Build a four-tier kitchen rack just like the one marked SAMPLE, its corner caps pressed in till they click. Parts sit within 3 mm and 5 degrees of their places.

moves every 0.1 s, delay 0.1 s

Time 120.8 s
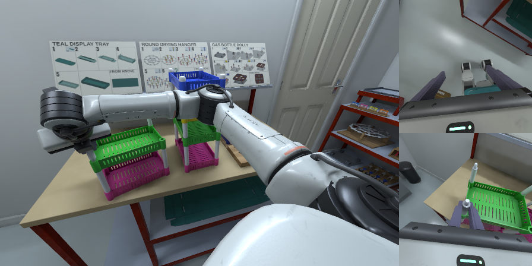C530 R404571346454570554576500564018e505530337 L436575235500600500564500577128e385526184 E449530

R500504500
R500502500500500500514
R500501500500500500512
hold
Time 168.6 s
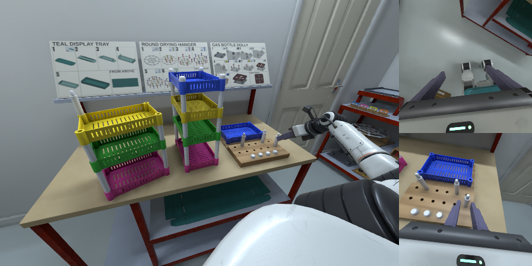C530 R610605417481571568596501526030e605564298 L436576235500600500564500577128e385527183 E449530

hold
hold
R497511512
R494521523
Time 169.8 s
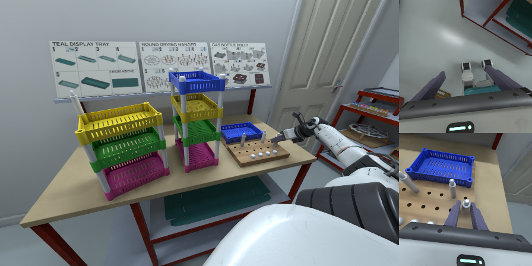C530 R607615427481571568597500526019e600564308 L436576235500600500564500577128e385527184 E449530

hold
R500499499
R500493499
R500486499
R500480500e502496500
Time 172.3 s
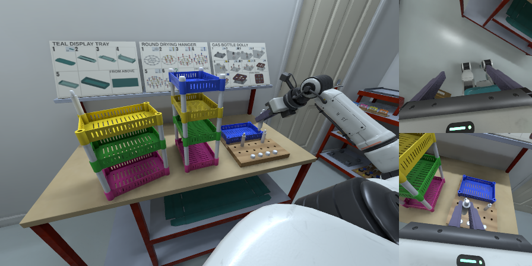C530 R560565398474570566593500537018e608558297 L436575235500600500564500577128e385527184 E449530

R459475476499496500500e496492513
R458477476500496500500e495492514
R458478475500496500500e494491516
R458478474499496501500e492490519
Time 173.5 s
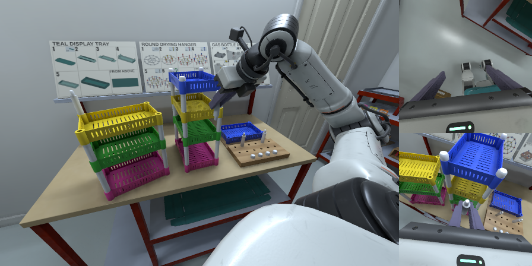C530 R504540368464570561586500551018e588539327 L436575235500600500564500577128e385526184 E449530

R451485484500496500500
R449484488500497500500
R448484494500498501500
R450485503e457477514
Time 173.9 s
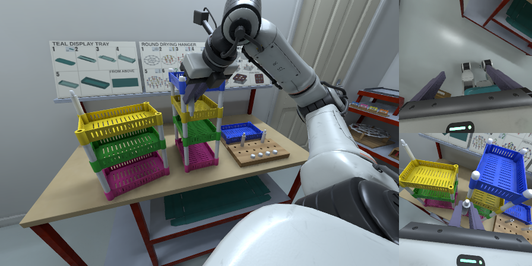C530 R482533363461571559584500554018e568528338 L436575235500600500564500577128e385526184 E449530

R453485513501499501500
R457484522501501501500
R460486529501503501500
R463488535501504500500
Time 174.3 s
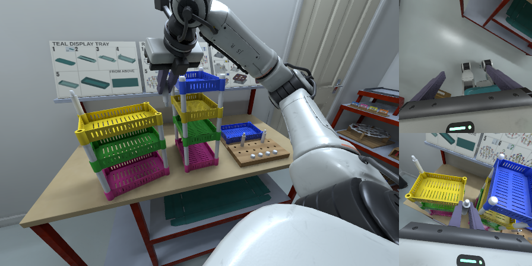C530 R463527372462571560585500553018e550520341 L436575235500600500564500577128e385526184 E449530

R466490539501506500500
R469491542501507501500
R472492545501508501500
R472496546501510501500
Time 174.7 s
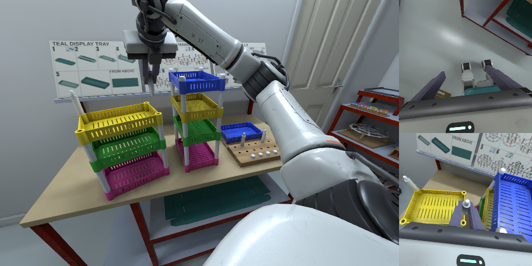C530 R449523389469572563590501544018e532516341 L436575235500600500564500577128e385526184 E449530

R472501546501510500500
R474508544502510500500
R479515539502509500500
R486522529502507501500
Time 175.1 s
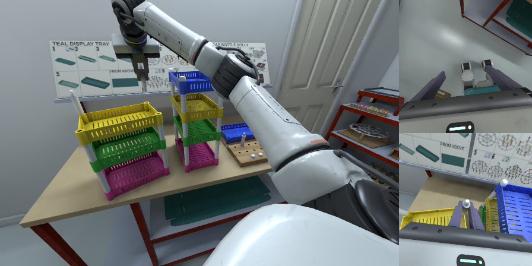C530 R436527409480572567596500529018e512513335 L436575235500600500564500577128e385526184 E449530

R493527518501504501500
R498526510
R500519505
R501510501
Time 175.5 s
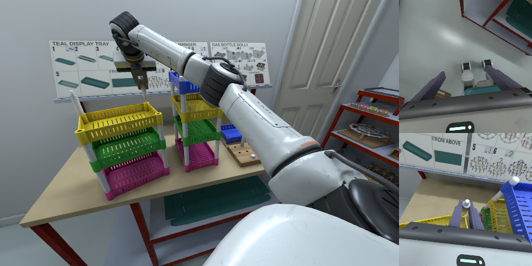C530 R435536412481571568596500527018e510518336 L436575235500600500564500577128e385526183 E449530

hold
hold
R500500500
R500500500500501500500
R499502501
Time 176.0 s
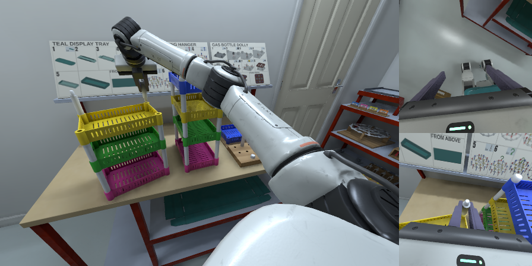C530 R435537413481571568596500527018e510519336 L436575235500600500564500577128e385526184 E449530

R499504502
R499505501
R500506500
R500508500
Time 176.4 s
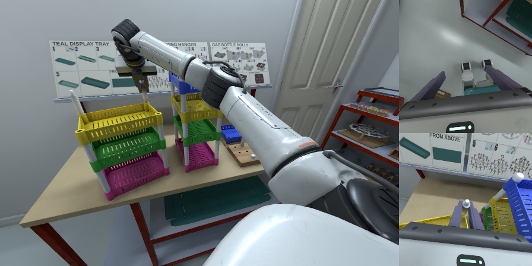C530 R435539413482571568597500526018e510520337 L436575235500600500564500577128e385526184 E449530

R500509500
R500509500
R501507500
hold
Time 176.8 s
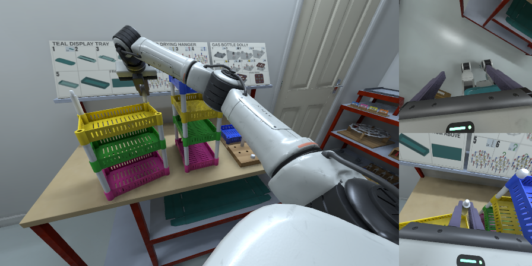C530 R435543413482571568597500526018e511522338 L436575235500600500564500577128e385526184 E449530

R500501500500500500515
R499501500500500500512
hold
hold
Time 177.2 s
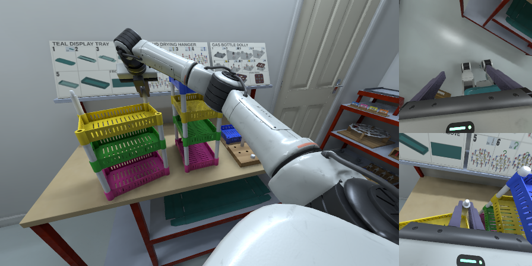C530 R435543413482571568597500526025e511522338 L436575235500600500564500577128e385526184 E449530

R499500501
hold
hold
hold
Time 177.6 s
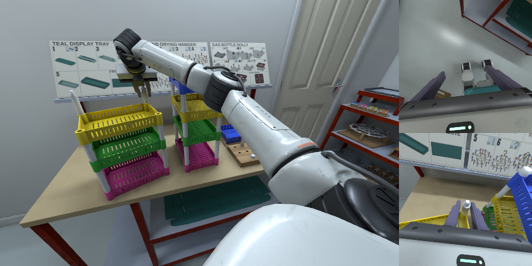C530 R435544413482571568597500526030e511522338 L436575235500600500564500577128e385526184 E449530

R503492493
R505483485
R506478479500499500500e511487500
R507478475
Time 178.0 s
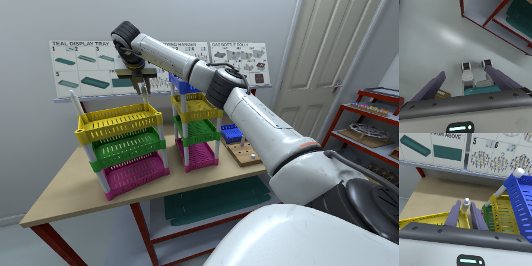C530 R436537408481571568596501527030e514518338 L436575235500600500564500577128e385526184 E449530

R513480467500497500500
R519484459500493500500
R527491457500490500500
R531501457500489499500
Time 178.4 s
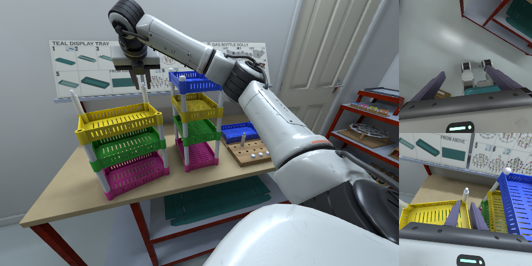C530 R444530391474570567593500536030e528517341 L436575235500600500564500577128e385526184 E449530

R532508458499489499500
R533512459499490500500
R535515462499492500500
R538518466499494499500
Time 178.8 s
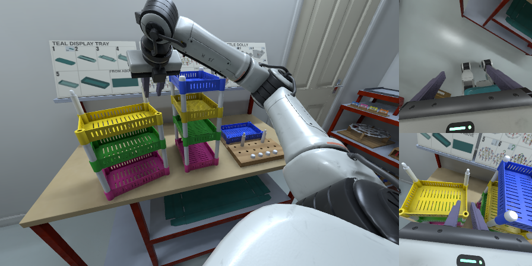C530 R461536371464569563587500550030e548523342 L436575235500600500564500577128e385526183 E449530

R542521471498496499500
R545522476498498499500
R547523485
R548523495
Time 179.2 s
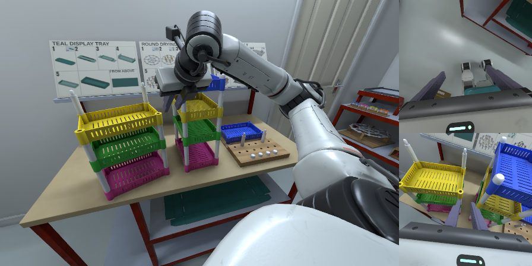C530 R478544363462569561585500552030e568531338 L436575235500600500564500577128e385526183 E449530

R549524504499502499500
R549524509499503499500
R549524513499503499500
R549524516499503499500e543522460
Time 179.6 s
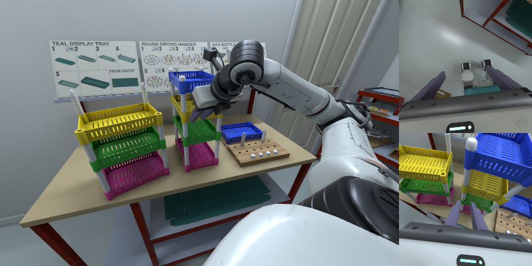C530 R499554366465570562587500549030e590540325 L436575235500600500564500577128e385526183 E449530

R547524519499503500500e538521458
R544525521499503500500e530518460
R543526521500504499500e525516462
R542526522500504500500
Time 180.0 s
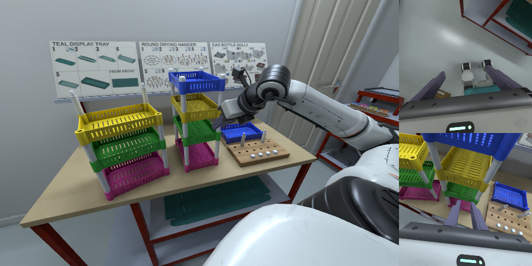C530 R519565374468571563589500545030e604549307 L436575235500600500564500577128e385526183 E449530

R540526525500504500500
R539527528500505500500
R537529529500505499500e506506483
R535530530500505499500e505506487
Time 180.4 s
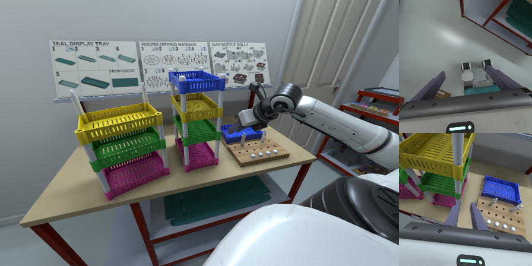C530 R538579388473571565592500539030e609552296 L436576235500600500564500577128e385527184 E449530

R534530532500505500500e502503494
R532530533500505500500e500502500
R529530535500504500500e497501507
R526530537501504500500e495500512
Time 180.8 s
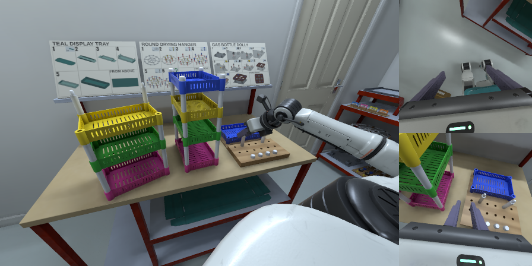C530 R551591401476571566594500533030e609553295 L436575235500600500564500577128e385526184 E449530

R524529538501505500500e493500516
R522528536501505500500
R516522528501504500500
R511516519
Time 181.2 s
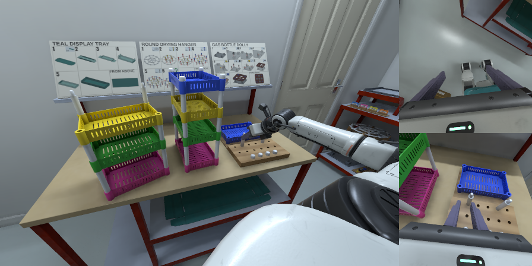C530 R561603415481571568596500527030e606552302 L436575235500600500564500577128e385526183 E449530

R505508510
R502502504500501500500
hold
R499499500
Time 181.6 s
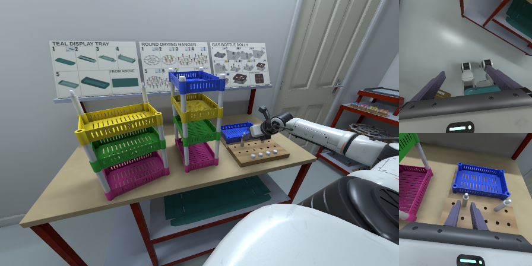C530 R562605418481571568597500526030e606552304 L436575235500600500564500577128e385526184 E449530

R498502501
R496511511
R493520521
R492522523
